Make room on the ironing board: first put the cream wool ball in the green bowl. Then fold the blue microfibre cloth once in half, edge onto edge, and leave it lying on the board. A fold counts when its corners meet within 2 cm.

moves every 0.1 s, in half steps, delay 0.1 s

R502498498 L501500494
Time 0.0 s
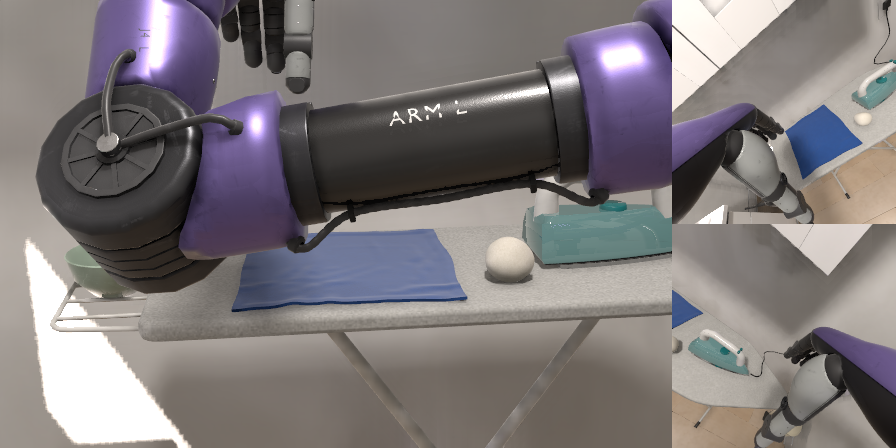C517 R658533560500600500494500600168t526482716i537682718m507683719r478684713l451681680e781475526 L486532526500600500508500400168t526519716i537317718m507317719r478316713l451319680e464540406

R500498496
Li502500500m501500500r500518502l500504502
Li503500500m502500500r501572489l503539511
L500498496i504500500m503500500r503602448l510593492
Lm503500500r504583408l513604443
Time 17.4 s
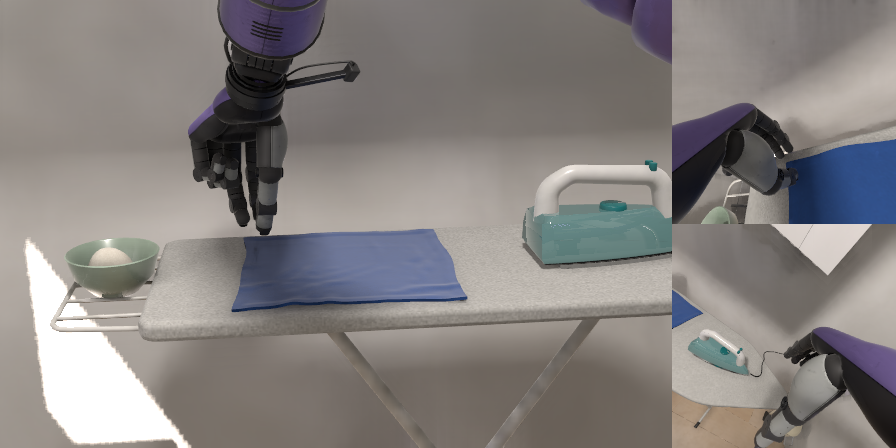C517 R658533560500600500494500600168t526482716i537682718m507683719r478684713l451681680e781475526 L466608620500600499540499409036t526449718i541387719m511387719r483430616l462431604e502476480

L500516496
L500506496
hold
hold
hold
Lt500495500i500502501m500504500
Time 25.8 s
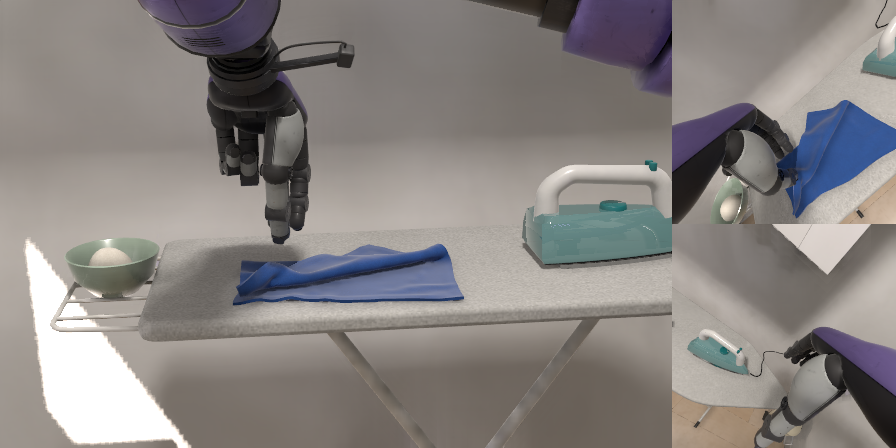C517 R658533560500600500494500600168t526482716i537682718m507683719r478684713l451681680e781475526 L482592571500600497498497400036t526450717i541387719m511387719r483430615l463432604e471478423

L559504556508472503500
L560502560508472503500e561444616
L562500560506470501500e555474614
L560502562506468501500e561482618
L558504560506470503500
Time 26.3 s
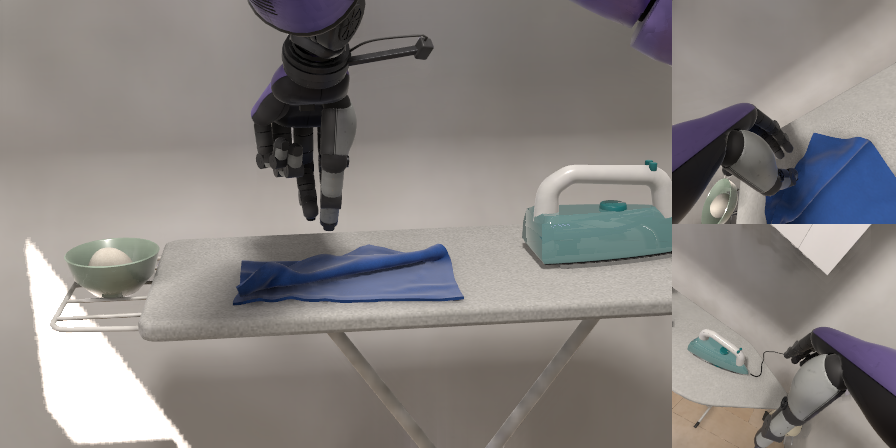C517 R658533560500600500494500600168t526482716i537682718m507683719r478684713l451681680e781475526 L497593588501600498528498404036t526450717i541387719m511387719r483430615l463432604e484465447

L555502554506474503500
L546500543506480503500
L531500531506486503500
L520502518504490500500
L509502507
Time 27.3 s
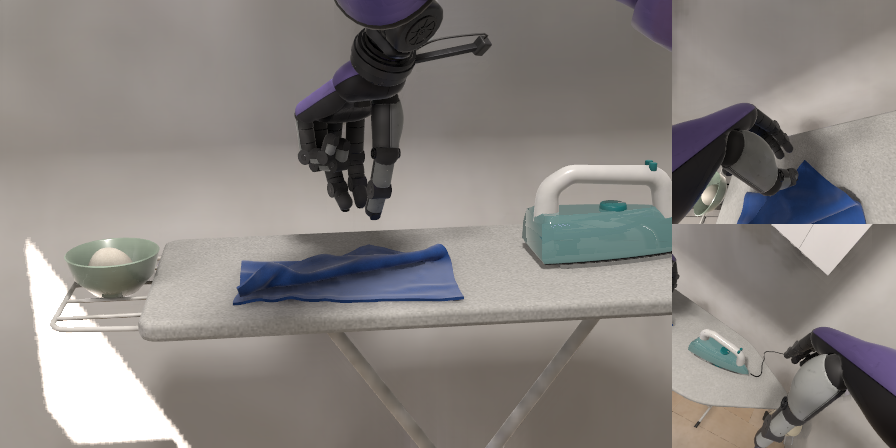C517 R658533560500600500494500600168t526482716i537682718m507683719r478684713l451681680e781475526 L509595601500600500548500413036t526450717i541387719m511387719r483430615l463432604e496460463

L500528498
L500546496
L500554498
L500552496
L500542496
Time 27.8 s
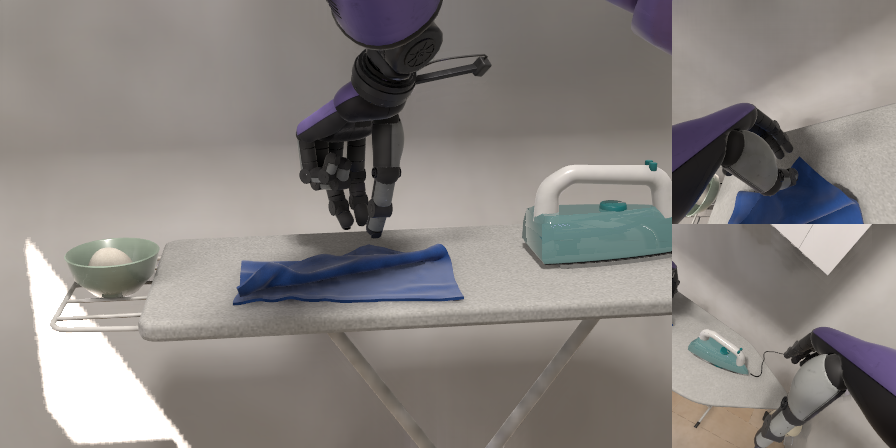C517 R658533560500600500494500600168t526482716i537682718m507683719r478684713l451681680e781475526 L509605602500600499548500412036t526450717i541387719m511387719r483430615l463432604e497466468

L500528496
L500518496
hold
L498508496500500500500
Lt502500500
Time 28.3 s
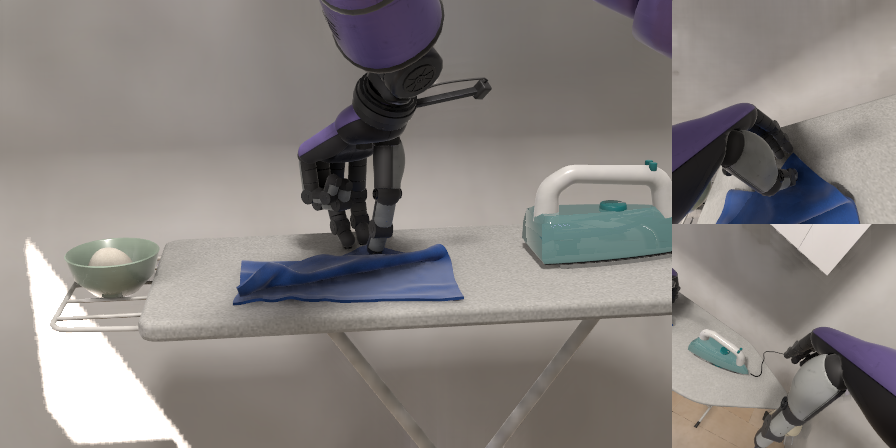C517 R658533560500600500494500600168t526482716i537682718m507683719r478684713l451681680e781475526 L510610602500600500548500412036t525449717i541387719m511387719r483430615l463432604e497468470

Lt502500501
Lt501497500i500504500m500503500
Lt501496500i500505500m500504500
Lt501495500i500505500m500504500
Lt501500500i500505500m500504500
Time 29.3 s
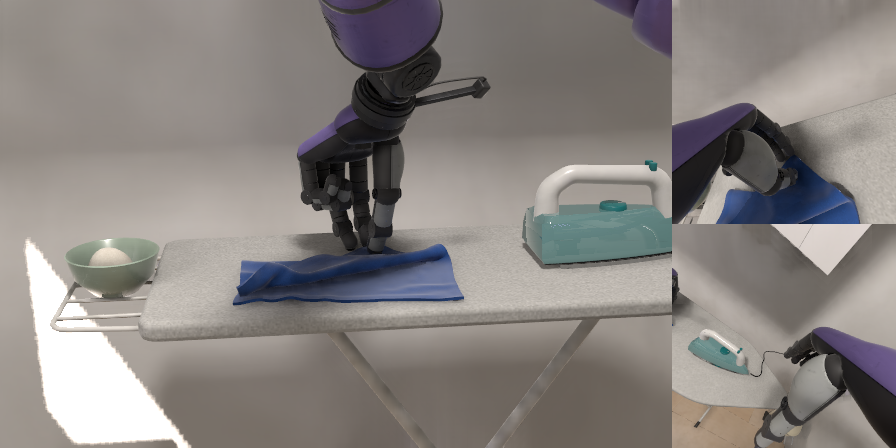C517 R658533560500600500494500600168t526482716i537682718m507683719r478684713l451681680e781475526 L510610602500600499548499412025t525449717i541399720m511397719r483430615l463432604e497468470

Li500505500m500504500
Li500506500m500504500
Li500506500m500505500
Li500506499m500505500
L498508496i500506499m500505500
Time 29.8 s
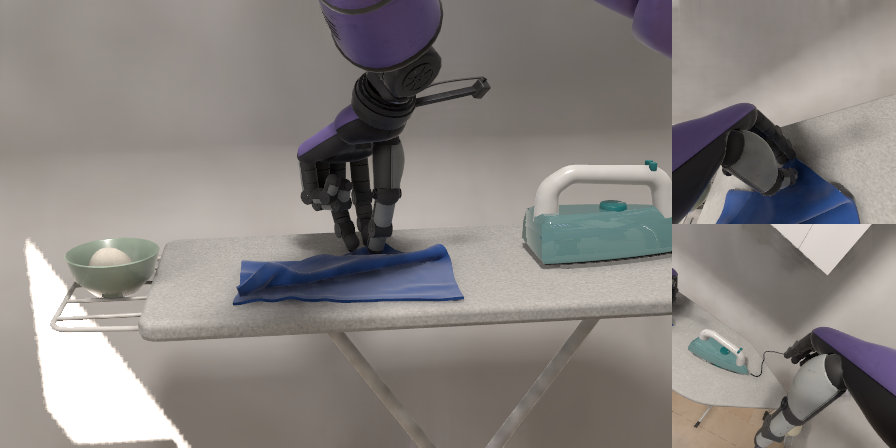C517 R658533560500600500494500600168t526482716i537682718m507683719r478684713l451681680e781475526 L510610602500600499548499412017t525449717i542407720m511404719r483430615l463432604e497468470

Lm500505500
Li500503500m500505500
Lm500505500
Lt502492499i499502499m500502499l501500499
Lt502480496i498507497m499506496r500499496l501499496
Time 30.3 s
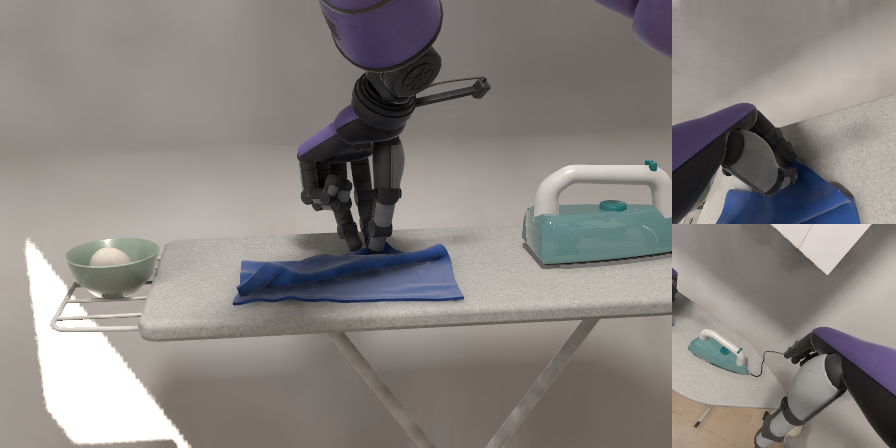C517 R658533560500600500494500600168t526482716i537682718m507683719r478684713l451681680e781475526 L510611602500600499548499412010t525448717i542413719m511412719r483430615l463432604e497468470

Lt504470492i497511496m499510494r500500495l501499495
Lt504470491i497511496m499510494r500500495l501499495
Lm500508497r500500495l501499496
Lt503474492r500499495l501499496
Lm499508497r500499495l501499496
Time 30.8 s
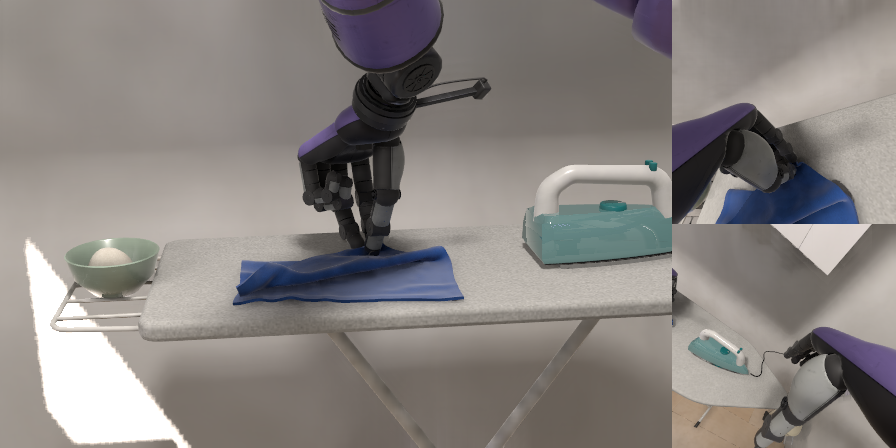C517 R658533560500600500494500600168t526482716i537682718m507683719r478684713l451681680e781475526 L510611601500600499548499412000t526439716i541417718m511418716r483430608l463430597e497468470

Lt503473492m499508496r500499495l500499496
L498504498r499499495l500499496
L498494496504500502500r499499495l500499496
L501482492506502503500t503473491r499498496l500499497
L503466486508502503500t503473491l500498498
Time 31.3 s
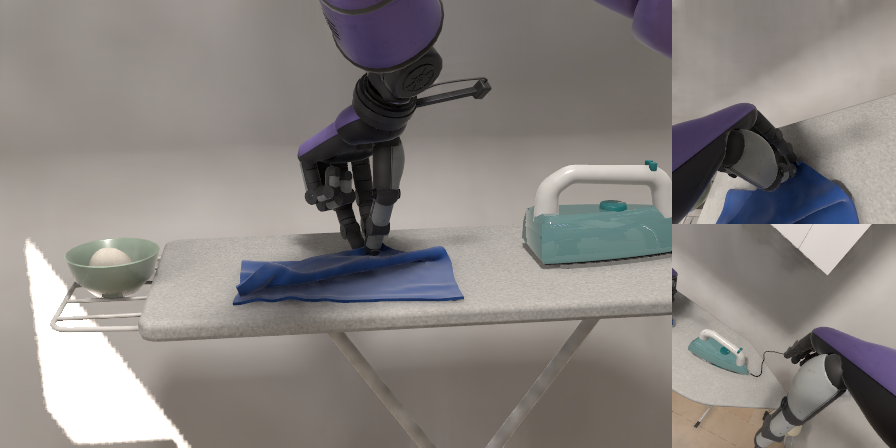C517 R658533560500600500494500600168t526482716i537682718m507683719r478684713l451681680e781475526 L510610601500600500548501412000t526438717i541415718m511417717r483429600l462428591e496467468

L508452479508502503500r500497498
L513444467508502505500
L516444457508502505500r499497499
L523446446508502505500
L529452434508502505500
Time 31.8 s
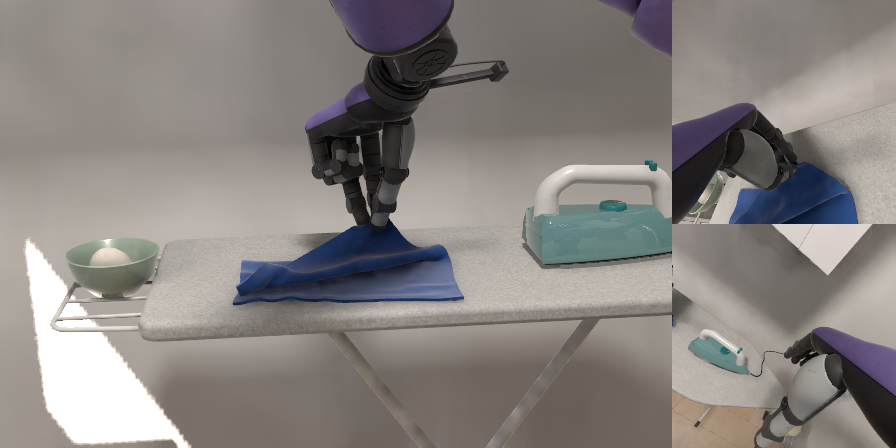C517 R658533560500600500494500600168t526482716i537682718m507683719r478684713l451681680e780475526 L513596595495599511546512412000t526438717i541415719m511417717r482425598l462426589e489463454

L533466425506504505500
L536482419506504505500
L536502417506504505500
L534518417503504506500e492516497
L534534419503504506500e495520510
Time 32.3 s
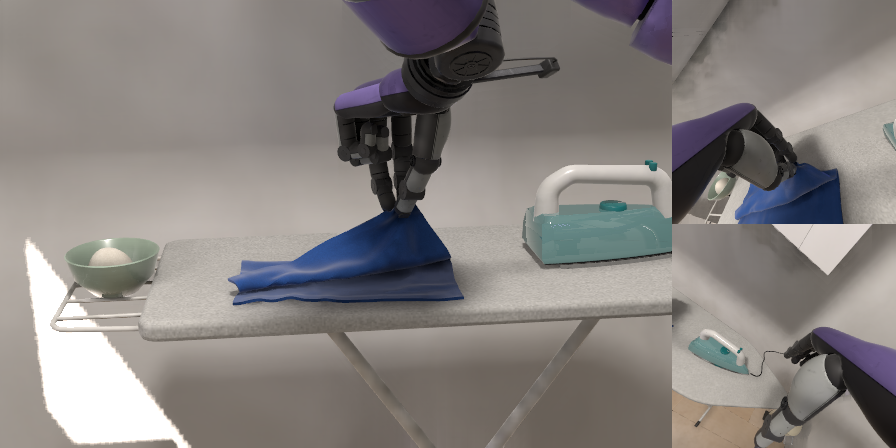C517 R658533560500600500494500600168t526482716i537682718m507683719r478684713l451681680e781475526 L523589576490596525542527413000t527437717i541415719m511417717r482425598l461426589e478469438

L533546425504502504500
L527554432504502504500
L522558442502504504500
L519552452502504502500
L516544459502502502500
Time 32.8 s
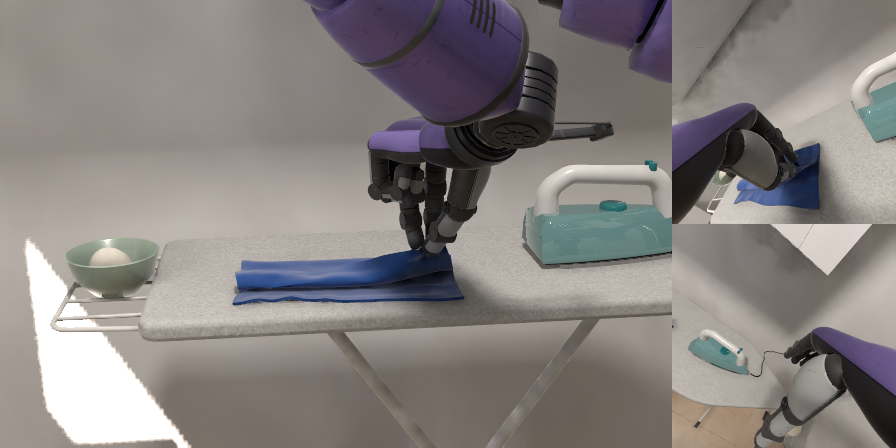C517 R658533560500600500494500600168t526481716i537682718m507683719r478684713l451681680e781475526 L531600560486593534538537415000t527437717i541415719m511417717r482425598l461426589e473481436

L511534469500502502500
L508526477500502502500
L503514486
hold
hold
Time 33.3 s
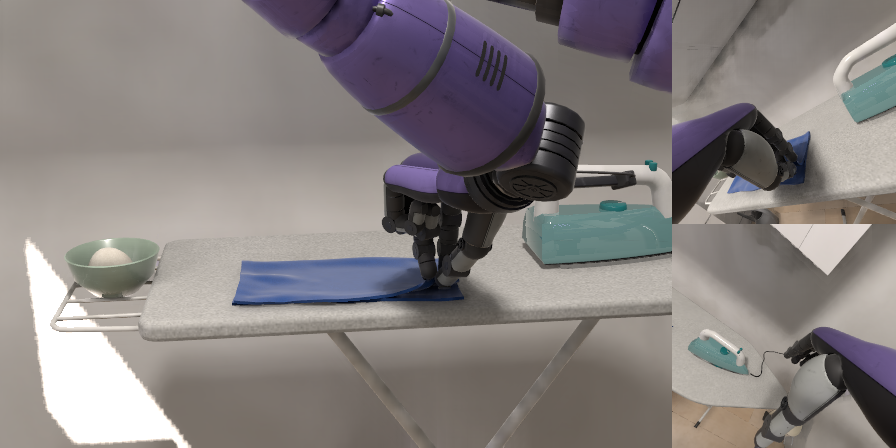C517 R658533560500600500494500600168t526482716i537682718m507683719r478684713l451681680e781475526 L534607554484591537536540416000t527437717i541415719m511417717r482425598l461426589e473485439

hold
hold
Lt502477492i497509496m499506496r500500501l501501501
Lt501491497i500492501m500492500r500503507l502503506
L498498496t500507500i501479501m500482501r501505514l502504511
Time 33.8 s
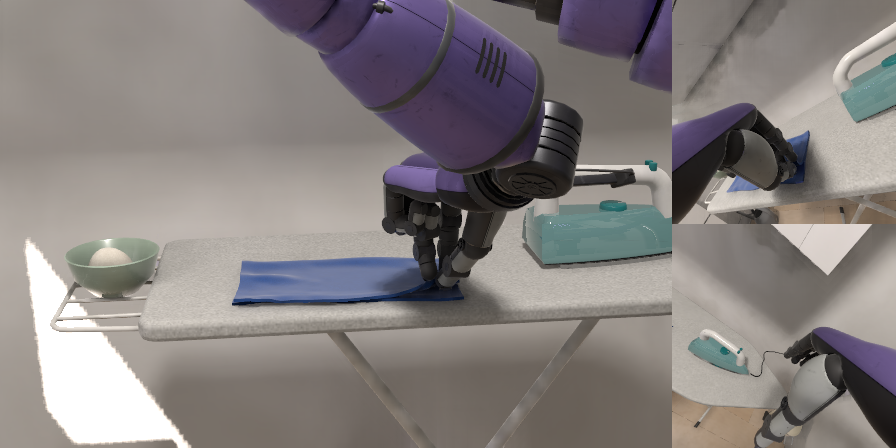C517 R658533560500600500494500600168t526482716i537682718m507683719r478684713l451681680e781475526 L534607554484592536536539415000t527437717i542414719m511416717r482425599l462427590e473485439

Lt499514502i501476501m500473503r500502509l501503511
Lt499517503i499480500m500477503r500501504
Lt500508501i499491500m500488501r500500504l500500503
Lm500497500l501501502
Lr500500504l501501502
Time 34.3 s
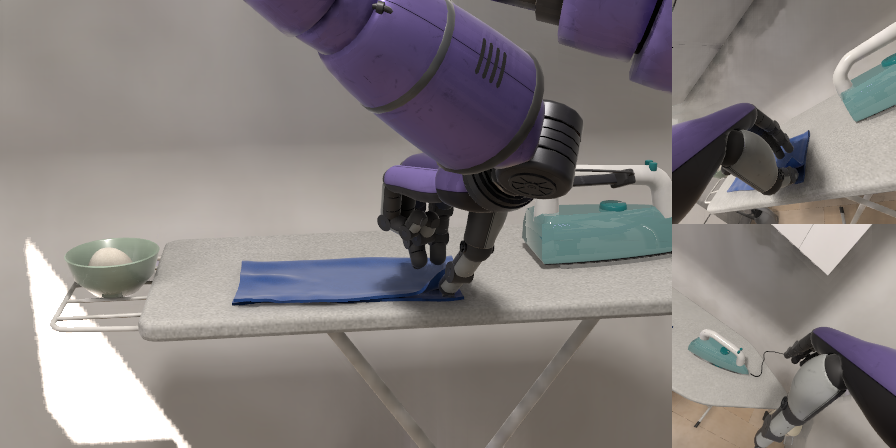C517 R658533560500600500494500600168t526482716i537682718m507683719r478684713l451681680e781475526 L534607554484592536536539415036t526449718i541387720m511386719r483429612l462431603e473485439

hold
hold
L501498494492500497500r500500501
L503498488479500490500e521456516
L506496484469500487500
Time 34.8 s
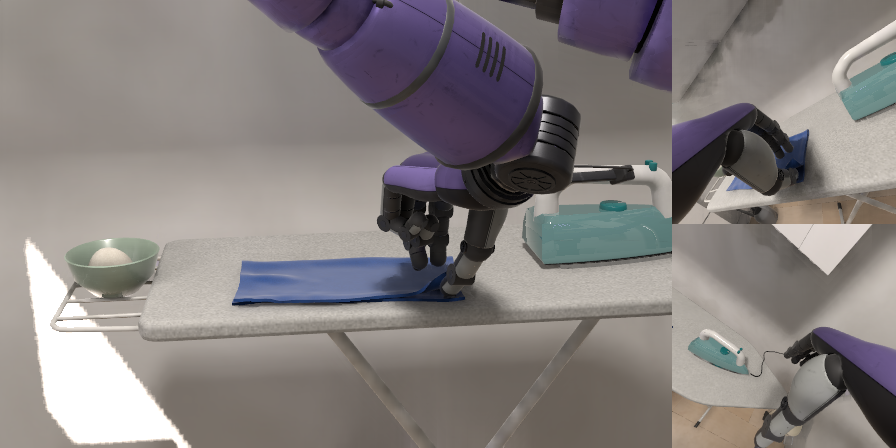C517 R657533560500600500494500600168t526482716i537682718m507683719r478684713l451681680e781475526 L535608553488595529537531413036t527449717i541387720m511386719r483429615l463432604e474482437

L508494481467500487500
L510494481467500487500
L508496483467500487500
L510494477477500490500
L516492461490500495500
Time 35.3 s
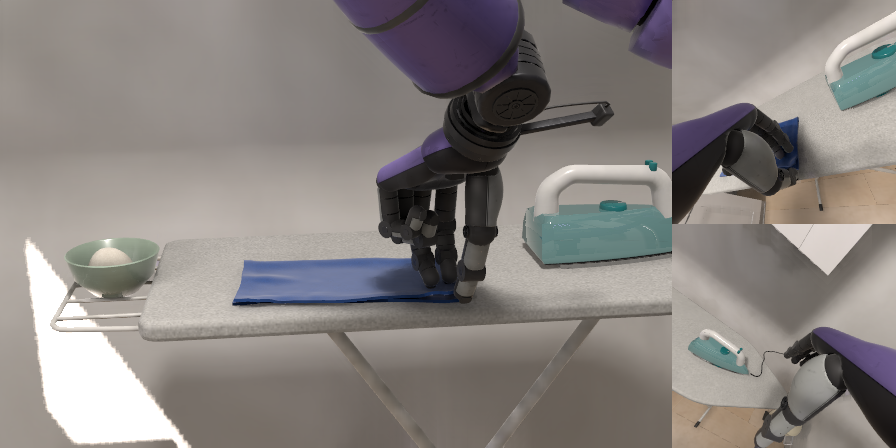C517 R658533560500600500494500600168t526482716i537682718m507683719r478684713l451681680e780475526 L539608546501600499539499408037t527450718i541387720m511386719r483429616l463432604e479466437

L520490444
L522488438e504496504
L519472448
L511446467
L502428484
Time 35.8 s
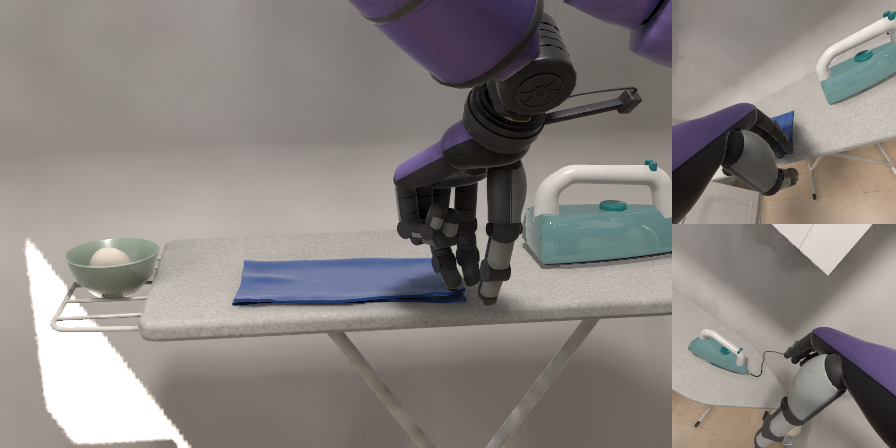C517 R658533560500600500494500600168t526482716i537682718m507683719r478684713l451681680e780475526 L544601534502600501539501408037t527450718i541387720m511386719r483429616l463432604e476466426

L497426492
L496430498
L496438500
L496448500
L494456497
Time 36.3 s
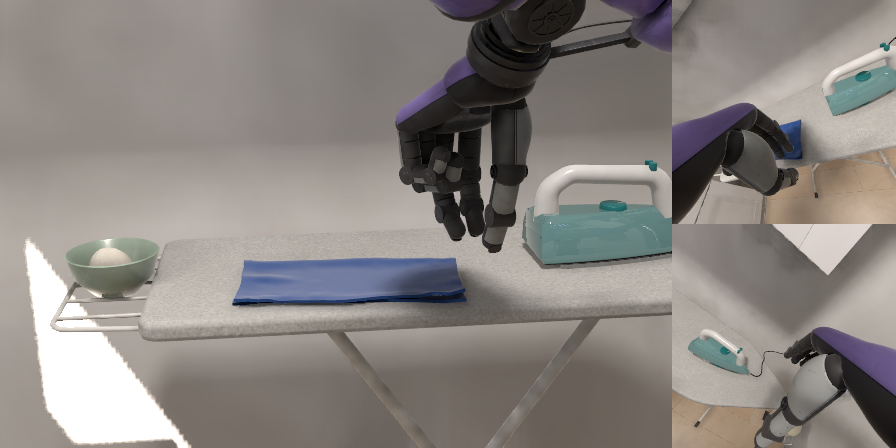C517 R658533560500600500494500600168t526482716i537682718m507683719r478684713l451681680e780475526 L544584534502600500539499408037t527450718i541387720m511386719r483429616l463432604e479457417

L496468498
hold
hold
hold
hold
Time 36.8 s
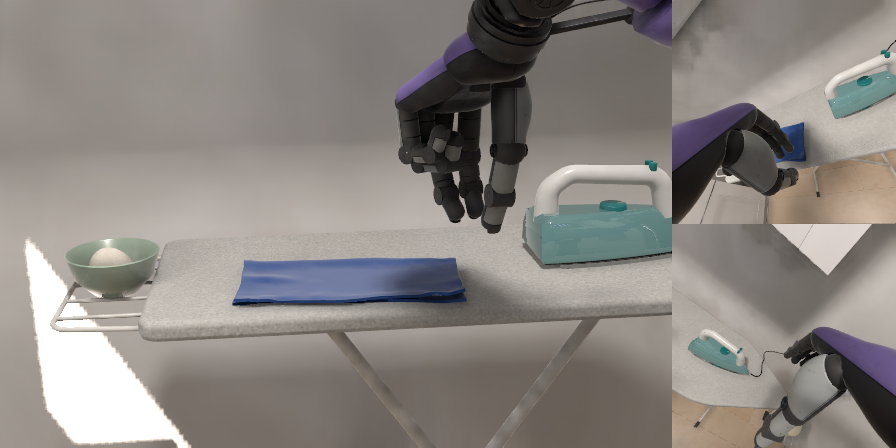C517 R658533560500600500494500600168t526482716i537682718m507683719r478684713l451681680e781475526 L544580534501600499539498408037t527450718i541387720m511386719r483429616l463432604e480455416

hold
L498496496
L498496496
L496496496
hold
hold
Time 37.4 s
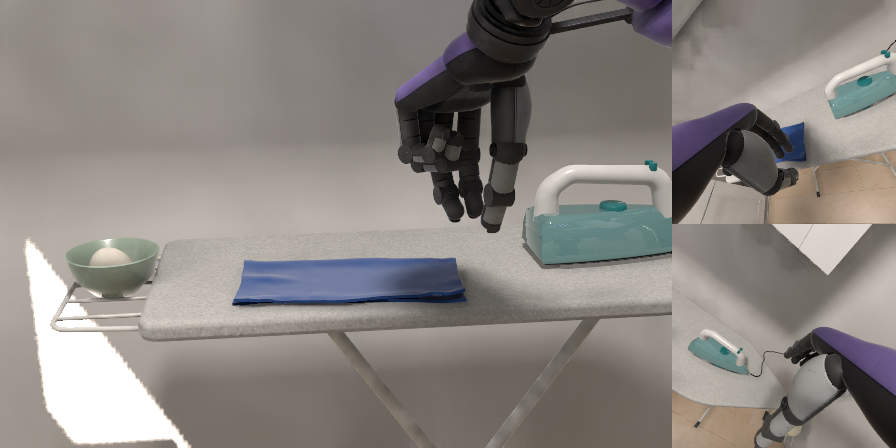C517 R658533560500600500494500600168t526482716i537682718m507683719r478684713l451681680e781475526 L543580534501600499539499408037t527450718i541387720m511386719r483429616l463432604e480455415

hold
hold
hold
hold
hold
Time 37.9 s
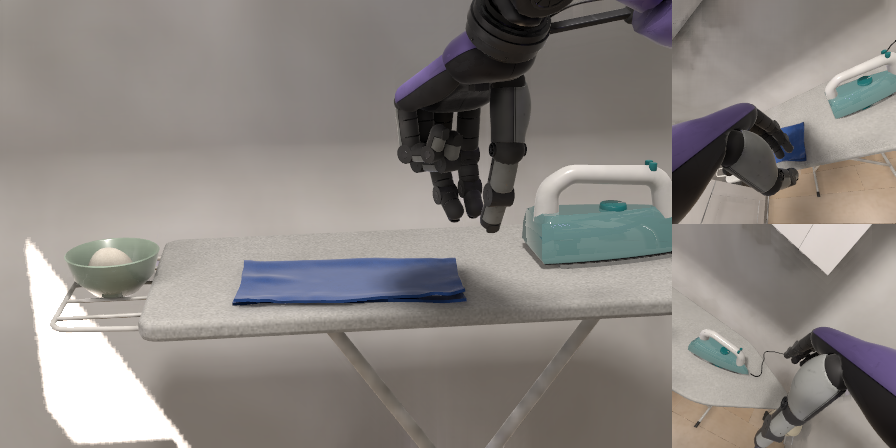C517 R658533560500600500494500600168t526481716i537682718m507683719r478684713l451681680e781475526 L543580534501600499539499408037t527450718i541387720m511386719r483429616l463432604e480455415

hold
hold
hold
hold
hold
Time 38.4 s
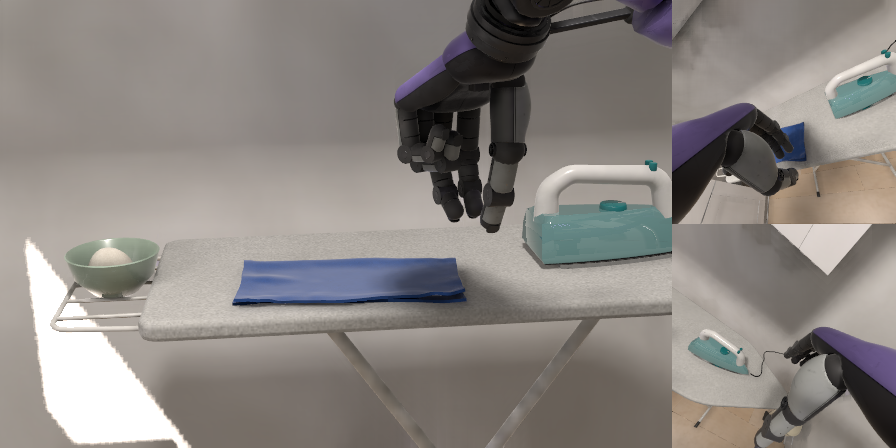C517 R658533560500600500494500600168t526482716i537682718m507683719r478684713l451681680e781475526 L543580534501600499539499408037t527450718i541387720m511386719r483429616l463432604e480455415

done
